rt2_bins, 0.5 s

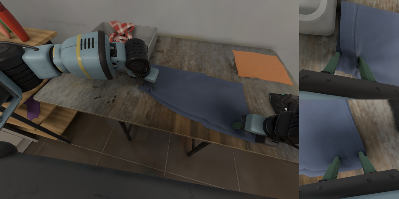R 425 -302 781, 37 -7 -93, -20 -98 0, 52. L 593 78 782, 37 -9 -93, -24 -97 0, 50. Base. Head 9 54. Camera 222 11 1176, 58 9 -81, 15 -99 0

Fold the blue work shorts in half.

0 129 127 141 128 131 128 131 128 129 140 130 132 128 132 128 128 128 128 128
